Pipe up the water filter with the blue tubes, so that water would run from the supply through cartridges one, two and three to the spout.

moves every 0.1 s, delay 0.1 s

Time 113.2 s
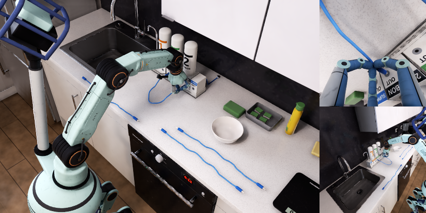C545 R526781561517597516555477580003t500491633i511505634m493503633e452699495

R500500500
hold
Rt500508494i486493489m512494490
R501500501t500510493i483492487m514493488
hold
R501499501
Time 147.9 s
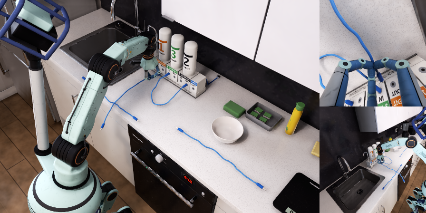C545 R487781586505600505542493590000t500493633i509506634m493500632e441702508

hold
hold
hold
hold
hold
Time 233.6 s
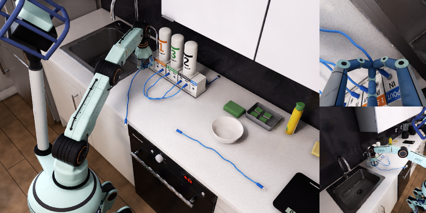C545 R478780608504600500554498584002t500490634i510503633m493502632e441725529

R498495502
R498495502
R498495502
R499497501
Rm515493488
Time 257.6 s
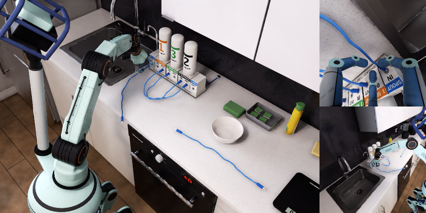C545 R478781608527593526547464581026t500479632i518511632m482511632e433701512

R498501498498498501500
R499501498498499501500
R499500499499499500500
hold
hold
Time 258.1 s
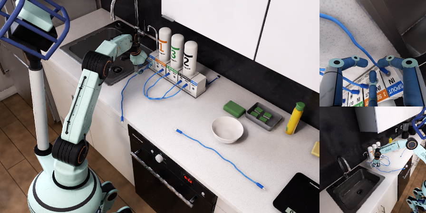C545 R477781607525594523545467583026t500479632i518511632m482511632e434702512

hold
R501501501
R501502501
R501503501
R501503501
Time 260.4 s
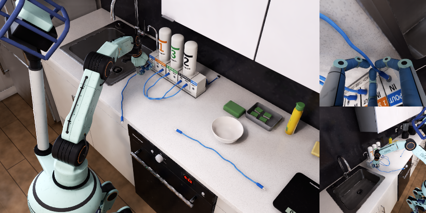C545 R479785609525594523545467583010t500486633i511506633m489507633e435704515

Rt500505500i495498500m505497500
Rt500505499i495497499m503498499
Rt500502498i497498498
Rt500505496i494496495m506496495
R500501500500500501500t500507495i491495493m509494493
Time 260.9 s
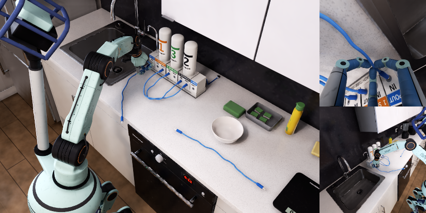C545 R478785609525594523545467583008t500488634i510506634m489506634e435704515

R500500500500500502500t500510493i487493490m513492490
R500499500499501503500t500512492i485491488m515491488
R501498500497502504500m515491488
R501498500496502506500
R500498500496502507500
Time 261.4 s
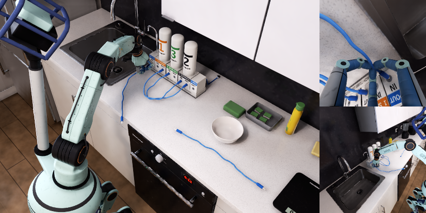C545 R479785608520596521548472583004t500490632i509505633m491505633e436707517

R500497500496502508500
R500497501496502508500
R500498501496502508500
R500498501496502508500
R500497501496502508500
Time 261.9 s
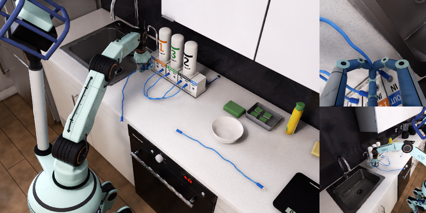C545 R478783608507599513554485583004t500490632i509505633m491505633e440714521

R501497502497501507500
R501499502497501506500
R501500501498501504500
R501500501
hold
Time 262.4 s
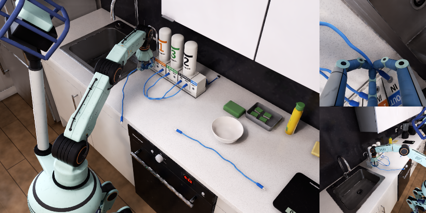C545 R478782609497600508557495582004t500490632i509504633m491504633e442721525

hold
hold
R501500501500503500500
R501500501500506500500
R501501501500507501500
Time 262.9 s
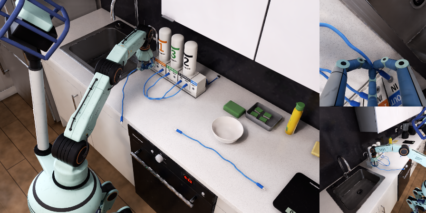C545 R478782609497600508560495580004t500490632i509504633m491504633e442721525

R502501501500507501500
R503500502
R502500502500502500500
R502501502
hold
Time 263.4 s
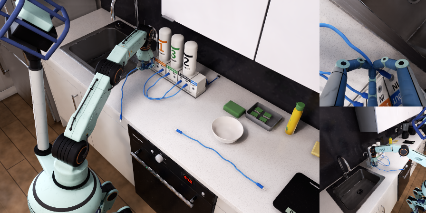C545 R478782609496600508565496576004t500490632i509504633m491504632e443722526

R502501501
hold
hold
R502500502501503498500
R502500502502505497500
R502500502
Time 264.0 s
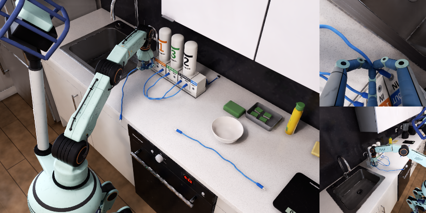C545 R479782610499600510568494573003t500490632i509503633m491504632e442721525

R504500503
R505501504
R505500504
R505500504
R506501505
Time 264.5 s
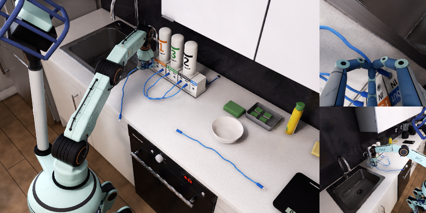C545 R480782611499599510568493573003t500490632i510502632m491502632e443723526

R505501504
hold
hold
hold
R501500500
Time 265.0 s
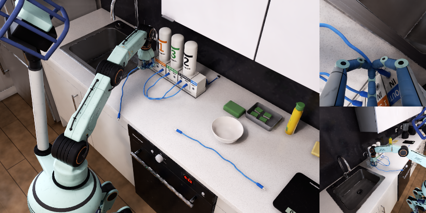C545 R480782611499599510568493573003t500490632i510502632m491502632e443724527

R499500498
R498499498
R498499497
R497500497
R497499497
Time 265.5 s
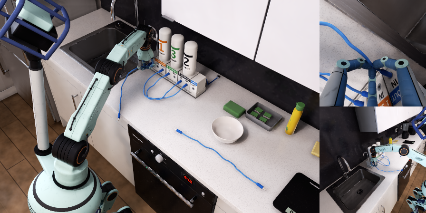C545 R480782610499599510568493573003t500491632i510503632m492504632e442720525

hold
hold
R498500499
hold
hold
R499500500t500504496i490496493m507496493
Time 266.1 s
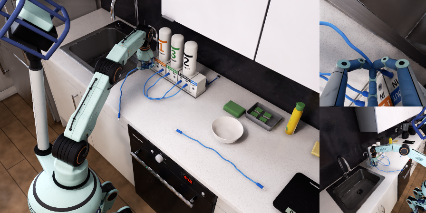C545 R479782610499599510569493572003t500492632i510504632m492504632e442720524

R500500502t500494499i500502498m497501498
R500501501t500488500i507506500m490506500
R500501500500499500500t500487501i508507501m489507501
R499500499501493499500t500489501i508507501m490506502
R498501497502487498500t500493500i504503500m496503501
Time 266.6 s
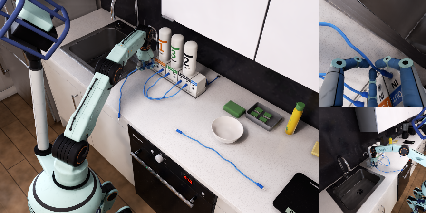C545 R479782610499599510567493574022t500480632i516509632m484509632e442720525

R497500495502484498500t500496500i501501500
R496498493502484499500t500501500
R496496493502485499500t500503500
R496493494502486499500
R495489494501490500500t500502500
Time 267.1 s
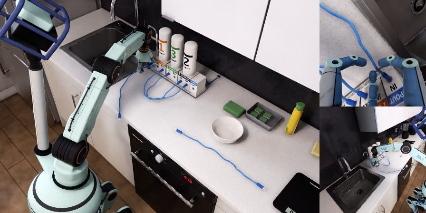C545 R477781607499599514544488589028t500477632i519511632m481511632e441713520

R494486495500494500500
R495486494
R496487493
R498491495
hold
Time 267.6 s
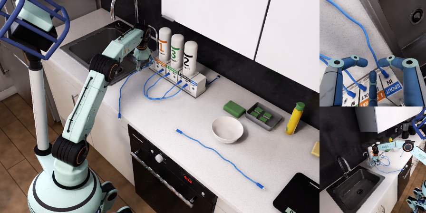C545 R475774604498599514536487592027t500479632i519511632m481511632e439708516

hold
R500501500
R499500499
R498499496500503500500t500502499i496498498m503498498
R496498493500506500500t500502500i498498500m502498500
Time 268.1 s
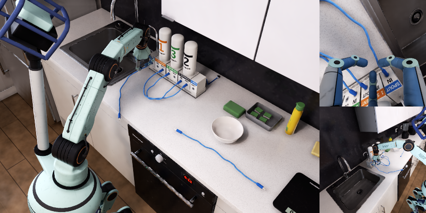C545 R475774603498599514537488592027t500479632i519511632m482511632e439707516

R493496490500509500500t500503499i495497498m505497498
R491495487499512500500t500499501i501500501m499500501
R490495484499515500500t500503499i496498498m504498498
R489495483499516500500t500500501i501501501m499501501
R489496482499516500500
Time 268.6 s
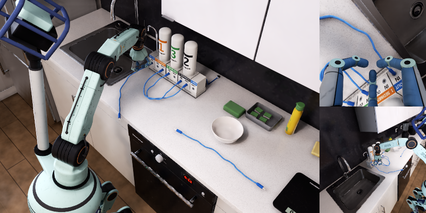C545 R470772597501599514556488582019t500482632i515509631m485509631e435699508

R488497482498517500500
R488498482498517500500
R489499483499516500500
R491499482499516500500
R492499481498517500500
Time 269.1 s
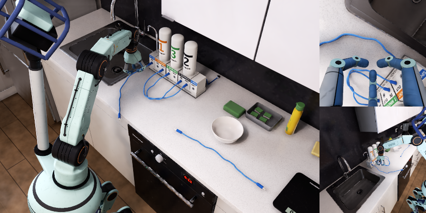C545 R464771587505599511578489561021t500481633i516510632m484510632e431692500

R491499482498517500500
R490499484499516500500
R490499484499516500500
R491500482499517500500
R492500481499517500500
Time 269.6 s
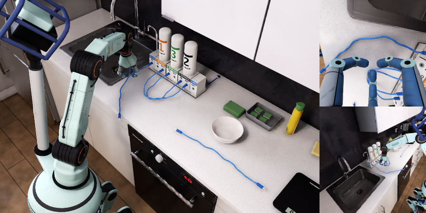C545 R459770578508599507593490534021t500481633i516510632m484510632e427687492

R492500480499516501500
R492502480498516501500
R492504481498517501500
R492505481499517501500
R491504480499516501500
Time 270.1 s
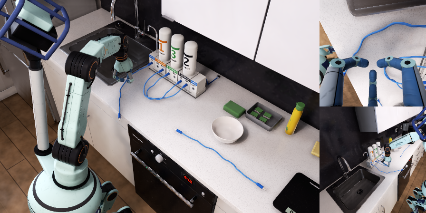C545 R455772567508600502600491503021t500481633i516510632m484510632e425683485

R492504479499516501500
R493505479499517501500
R494506480499517501500
R493506480499517501500
R493507479499517501500
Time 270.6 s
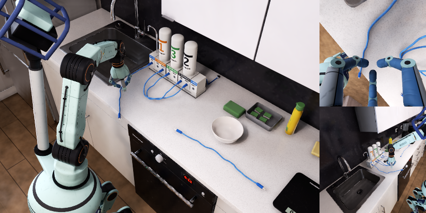C545 R451774556507600499596493473021t500481633i516510632m484510632e423681478

R494508479499516500500
R495509481499516500500
R495510482499516501500
R496510484499516501500
R497510485499517501500
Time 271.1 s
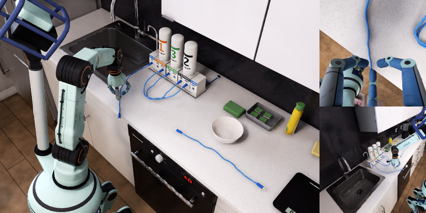C545 R447779545505600496583493445021t500481633i516510632m484510632e421679473

R497511486499517501500
R497511488499516501500
R497512491500515501500
R498514492500514501500
R500512494500510501500
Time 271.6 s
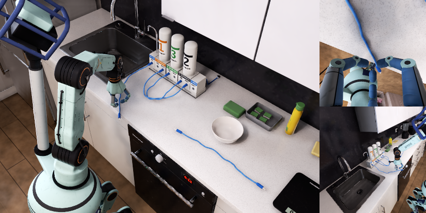C545 R446786539502600494563494422021t500481633i516510632m484510632e421679472

R501508496500507500500
R500504498500504500500
hold
hold
hold
R500502499
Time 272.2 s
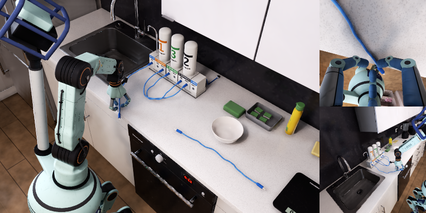C545 R446789537500600494555494417021t500481633i516510632m484510632e421679472

R501503499500501500500
R501506498500502500500
R501508497501502500500
R501508497501502500500
R501507498
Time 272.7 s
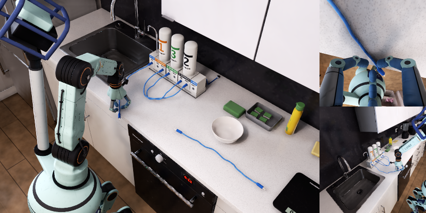C545 R446791536500600494553495416021t500481633i516510632m484510632e422679473

R500507499
R500505500
hold
hold
Rt500505500i496497500m504497500
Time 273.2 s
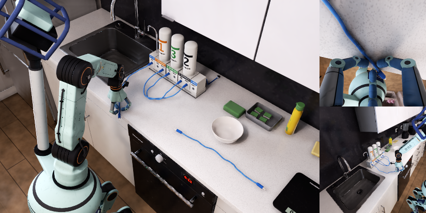C545 R446794536500600494553495415021t500481632i516510632m484510632e422679474

hold
hold
Rt500504500i496498500m504498500
Rt500504500i496498500m504498500
Ri496498500m504498500
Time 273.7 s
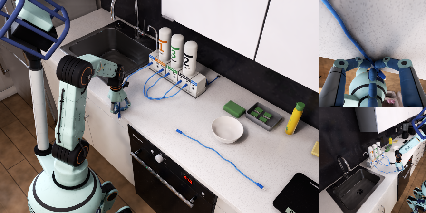C545 R446794536500600494553495415009t500488632i511507633m489506632e422679474

Rt500504500i496497500m504498500
Rt500505500i495497500m504497500
Rm505497500
R499501501t500506500i499499499m501499499
Rt500503497i495497496m505497496
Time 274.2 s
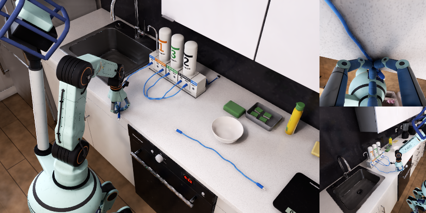C545 R446793536500600495553495415004t500491634i510506635m491505635e422679473

Rt500505496i492495494m507496494
hold
Rm507497496
R500501500
hold
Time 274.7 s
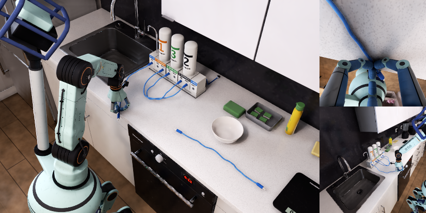C545 R446794536500600494553495415003t500492633i509506634m492504633e422679474

hold
R500498500
R501495501
R502493502
R504492502
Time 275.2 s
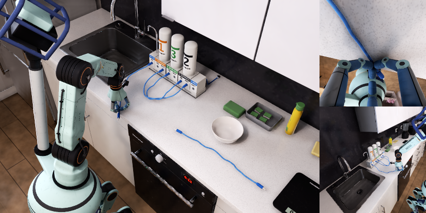C545 R446792536500600494553495415003t500492633i510506634m492503633e422679473

R505491501
R505491502
R503494502
hold
hold
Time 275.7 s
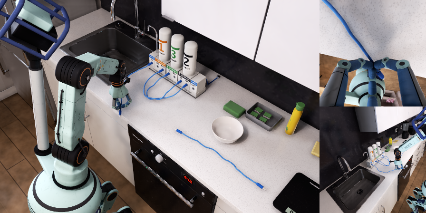C545 R448788537500600494553495415003t500492633i510506634m492503633e421679472

hold
R502496500500498500500t500507495i489493492m510496493
R504492501500494500500t500510493i485490488m514493489
R506489502500491500500t500511492i484490487m515493488
R508487502499488500500m515493488
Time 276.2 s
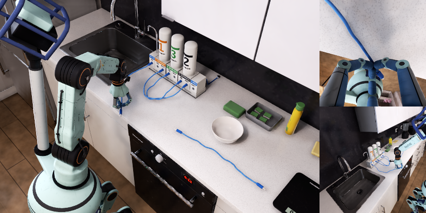C545 R450785537501600494559495420001t500493633i509506634m493502632e421679471

R510488501499486500500
R512490501499484500500
R513491501500483499500
R513491502500484499500
R512492501499484499500
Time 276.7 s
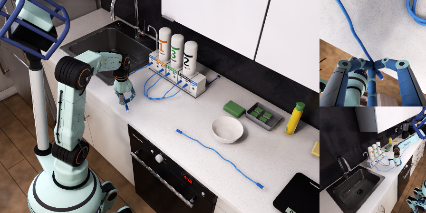C545 R456780538503600494580494440001t500493633i509506634m493502632e421679471

R513493500499484499500
R513494500499483500500
R512494500499483500500
R512494501499484499500
R512494502500484499500
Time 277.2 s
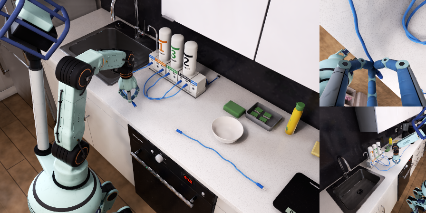C545 R463776538506600494594493467001t500493633i509507634m494501632e422679472

R512496503500484499500
R512498504499484499500
R511499506499484500500i484489487
R511499507500484500500
R512499507500484499500
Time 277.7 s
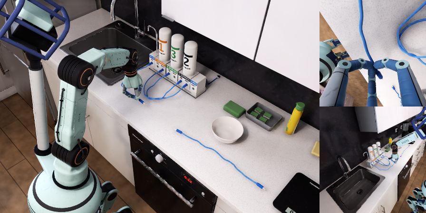C545 R469775541508600495600492497001t500493633i509507634m494501632e424680474

R512498508500483499500
R511499509500483499500
R511499509500484499500
R512499508500484499500
R512499508500484499500
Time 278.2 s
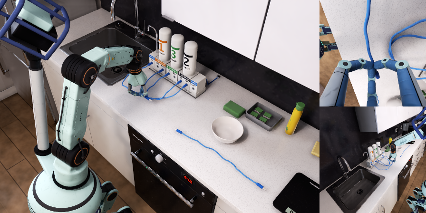C545 R476774545511599498596491528000t500493633i508507634m493501632e426681477

R512499509500484499500
R512499509500484499500
R512499508500483499500
R513499508500483499500
R514499508500484499500
